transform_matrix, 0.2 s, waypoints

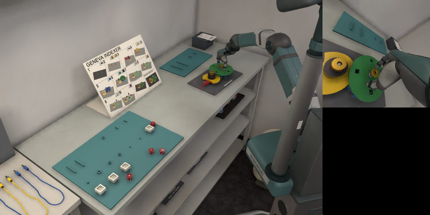R 786 45 72, 2 -7 -100, 99 13 1, 29, tips 15 16 124, 16 76 125, 6 44 74. Base. Camera -690 740 960, 78 -17 -60, -22 -98 -1
matrix: -0.133 0.991 0.015 0.786 0.989 0.134 -0.066 0.045 -0.067 0.006 -0.998 0.072; gripper: 0.029; thumb: 0.015 0.016 0.124; index: 0.016 0.076 0.125; middle: 0.006 0.044 0.074
base: 0.000 0.000 0.000

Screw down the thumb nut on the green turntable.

matrix: -0.055 0.998 0.002 0.784 0.998 0.055 -0.010 0.044 -0.011 0.002 -1.000 0.072; index: 0.016 0.077 0.125
